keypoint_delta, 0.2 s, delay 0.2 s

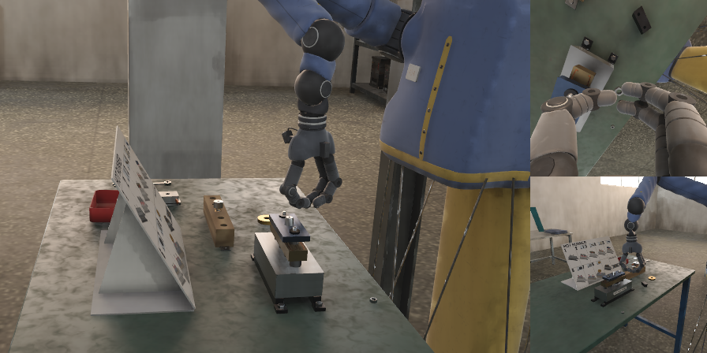R 123 463 1349, 5 100 4, 79 -6 61, 3, tips 0 -14 159, 15 13 161, -15 8 159. Base. Camera 604, 2 29 96, 100 -5 0

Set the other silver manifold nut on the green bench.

R554574562504499505503500487t500504497i500495498m500500500 B500500500
